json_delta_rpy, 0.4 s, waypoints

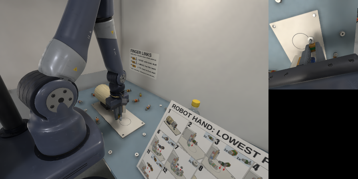R 322 64 78, 0 0 -100, -100 -4 0, 15. Base. Camera 37 -369 500, 60 66 -46, 75 -66 3

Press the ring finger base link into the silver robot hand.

{"arm": {"position": {"x": 0.7, "y": 0.9, "z": -10.2}, "rotation": {"roll": 0.1, "pitch": -0.1, "yaw": -0.5}, "grip": 0.00}, "base": {"forward": 0.0, "left": 0.1, "turn_left": 0.0}}
